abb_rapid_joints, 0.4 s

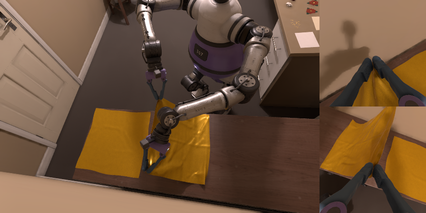R joints 113 -3 -102 64 107 -46 -163, 594 174 1020, 41 56 -72, 79 -62 -3, 1. L joints 98 30 -89 48 49 -54 -124, 817 399 1023, 80 32 -51, 41 -91 7, 1. Torso joints 105. Camera 754 577 1688, -17 -47 -87, -79 60 -17
T_ROB_R: MoveAbsJ [113.4,-3.1,-102.4,64.1,106.8,-46.0,-162.8], vmax, fine, tool0;
T_ROB_R: g_MoveTo 1.2;
T_ROB_L: MoveAbsJ [98.1,30.3,-89.4,48.0,49.4,-54.3,-124.0], vmax, fine, tool0;
T_ROB_L: g_MoveTo 1.3;
Set_torso [105.1];

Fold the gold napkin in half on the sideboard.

T_ROB_R: MoveAbsJ [116.8,-1.9,-98.7,59.3,111.4,-49.4,-165.3], vmax, fine, tool0;
T_ROB_R: g_MoveTo 0.0;
T_ROB_L: MoveAbsJ [102.6,28.6,-90.5,45.0,51.1,-49.0,-130.4], vmax, fine, tool0;
T_ROB_L: g_MoveTo 0.0;
